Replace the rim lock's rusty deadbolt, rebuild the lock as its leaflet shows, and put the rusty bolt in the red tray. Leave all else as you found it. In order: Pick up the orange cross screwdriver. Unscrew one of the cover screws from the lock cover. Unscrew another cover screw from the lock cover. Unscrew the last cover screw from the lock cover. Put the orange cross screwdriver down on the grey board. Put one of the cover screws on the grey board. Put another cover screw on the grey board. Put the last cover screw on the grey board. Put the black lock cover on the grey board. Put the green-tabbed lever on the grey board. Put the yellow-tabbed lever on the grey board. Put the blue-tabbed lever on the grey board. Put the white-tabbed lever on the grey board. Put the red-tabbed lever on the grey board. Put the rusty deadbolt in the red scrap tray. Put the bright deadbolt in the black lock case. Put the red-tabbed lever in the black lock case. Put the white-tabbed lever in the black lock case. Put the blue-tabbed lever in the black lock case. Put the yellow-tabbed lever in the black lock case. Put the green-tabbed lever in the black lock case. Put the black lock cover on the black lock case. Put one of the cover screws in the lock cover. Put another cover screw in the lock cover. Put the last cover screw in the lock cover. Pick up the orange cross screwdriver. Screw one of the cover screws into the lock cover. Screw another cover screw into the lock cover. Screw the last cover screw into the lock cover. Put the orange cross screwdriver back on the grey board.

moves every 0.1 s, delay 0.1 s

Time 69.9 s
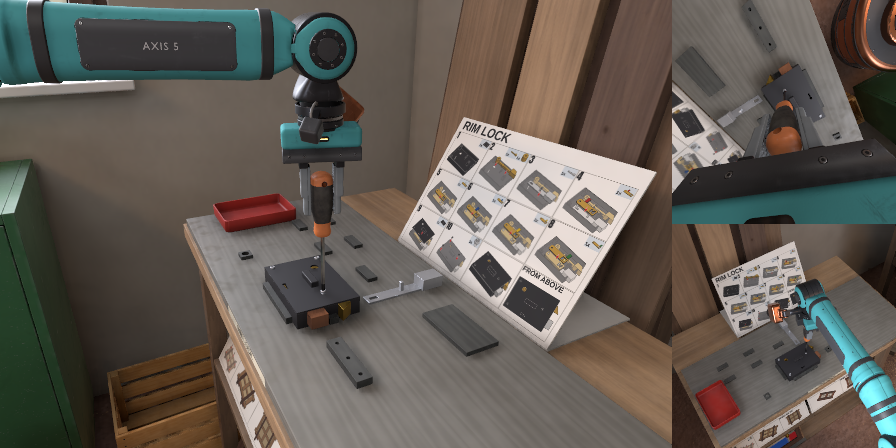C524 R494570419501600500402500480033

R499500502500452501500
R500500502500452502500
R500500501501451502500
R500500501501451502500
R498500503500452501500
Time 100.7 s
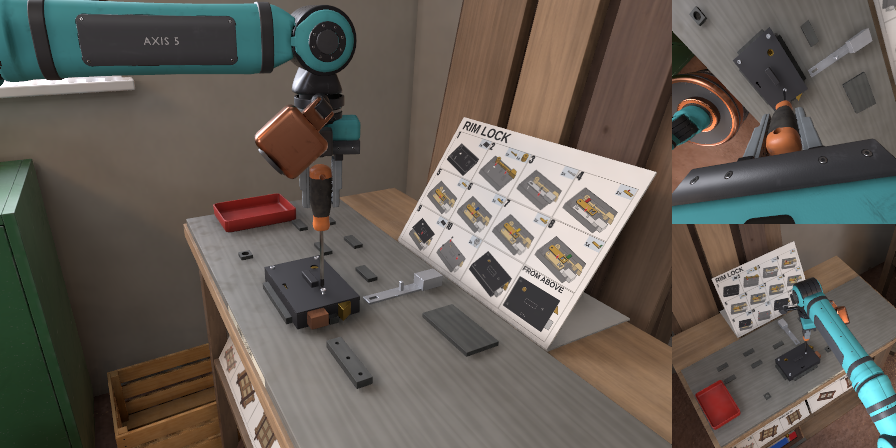C524 R493568421500600500600500504033

R499505500
R499504500
R498502501500496500500
R499501501500491501500
R499501501500481501500
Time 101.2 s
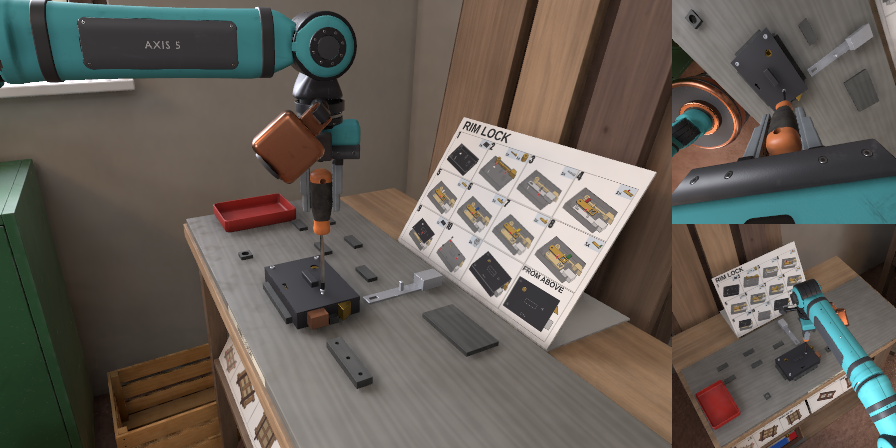C524 R493570421501600500600499504033

R498501499501472501500
R497501499501462500500
R496501498501456500500
R497501500500453500500
R498500500500452501500
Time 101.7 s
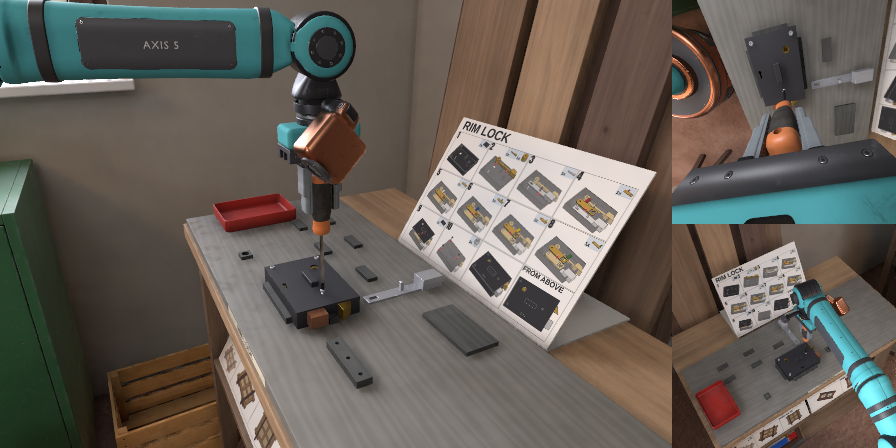C524 R493570421501600500586499551033

R499500500500452501500
R497500498501451500500
R497500498501451500500
R497500498501451500500
R497500499500452500500
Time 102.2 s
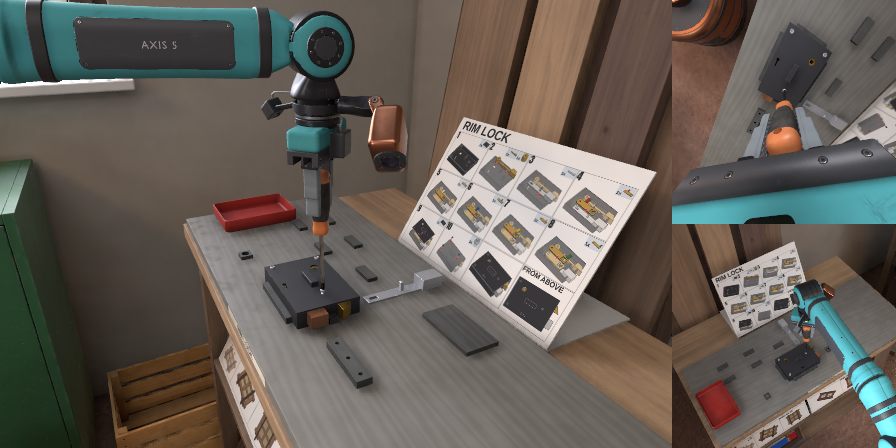C524 R493570421501600500529500596033

R499501500500452501500
R499500499500452501500
R499500498501451501500
R498500498501451501500
R497501498501452500500
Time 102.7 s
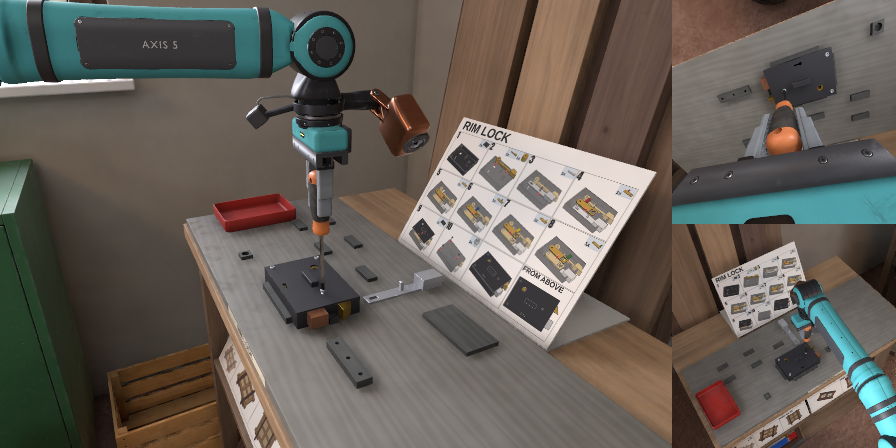C524 R493570420500600500457500590033

R499501498501452501500
R499501498501452501500
R500500500500451502500
R499500499500451501500
R500500500500451501500
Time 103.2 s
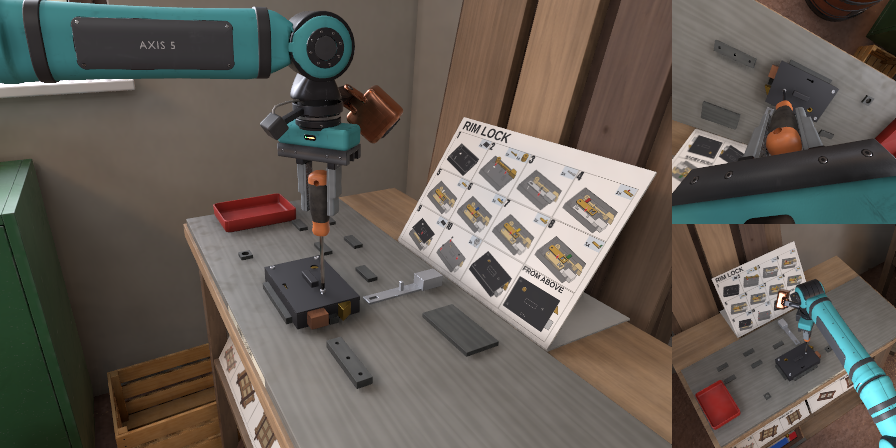C524 R493570420501600500408501538033

R500501500500452501500
R500501500500452501500
R500501501500452501500
R500501501500451501500
R500501501500451501500
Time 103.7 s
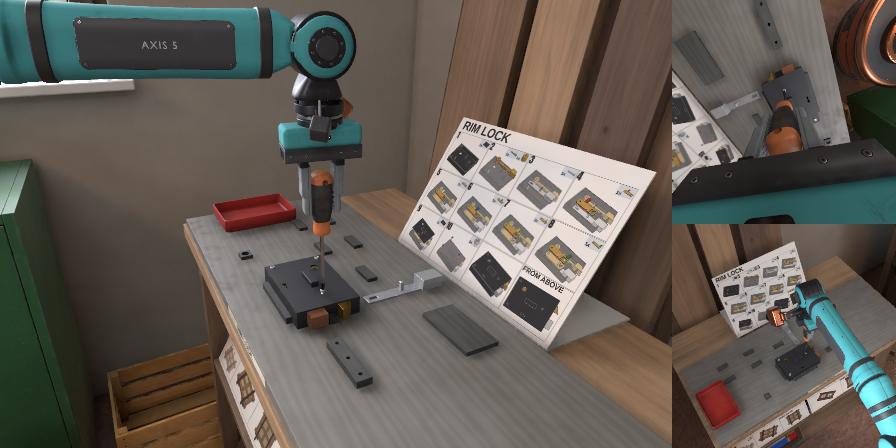C524 R494570419501600500406501466033

R500501501500452501500
R499501502500452501500
R499500502500452501500
R499500502500452501500
R499500500501456501500
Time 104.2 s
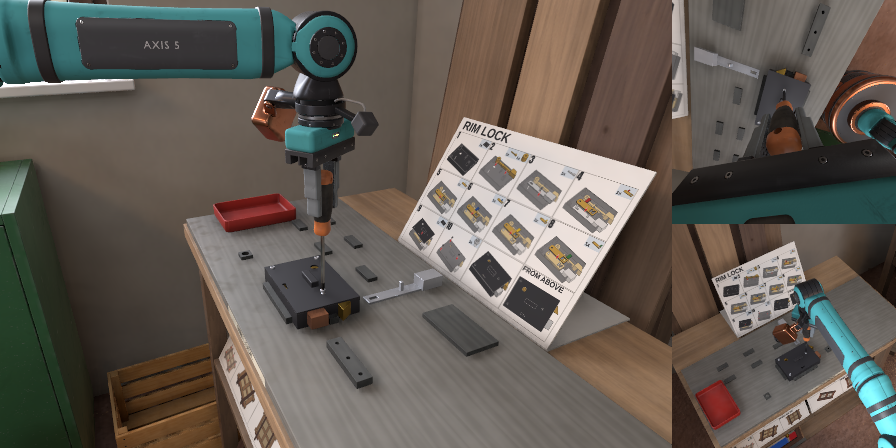C524 R494570420501600499453500412033

R499500501500461501500
R499500501500471501500
R499500501500480501500
hold
R499500501500495501500
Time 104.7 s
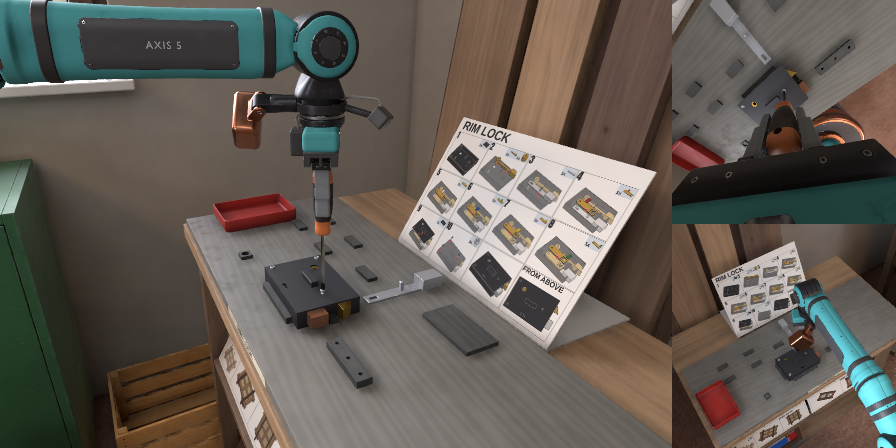C524 R494570420500600500499500400033

hold
hold
hold
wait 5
R499497500
R499493500
